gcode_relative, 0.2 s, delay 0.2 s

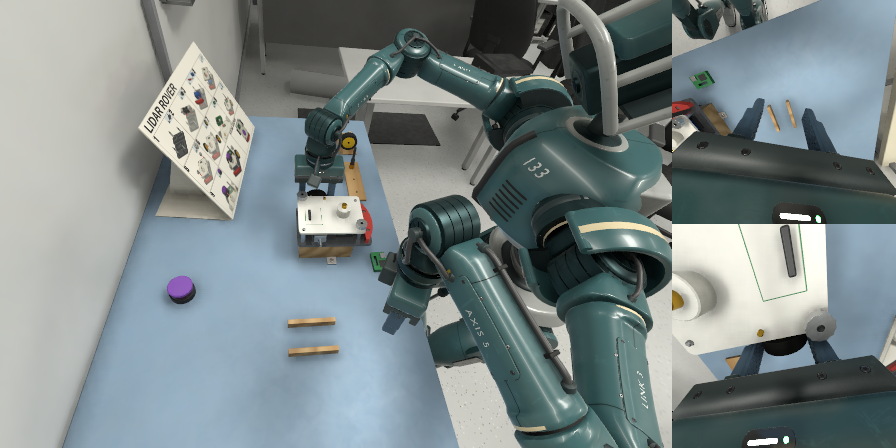R 502 -35 85, 0 0 -100, 97 26 0, 57. L 318 292 201, 0 0 -100, 26 97 0, 54. Base. Camera 436 550 675, 1 -66 -75, -98 -15 12

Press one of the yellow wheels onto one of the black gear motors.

T1 G91 G1 X0.6 Y-3.5 Z-0.1 A0.0 B0.0 C0.0 S46.7
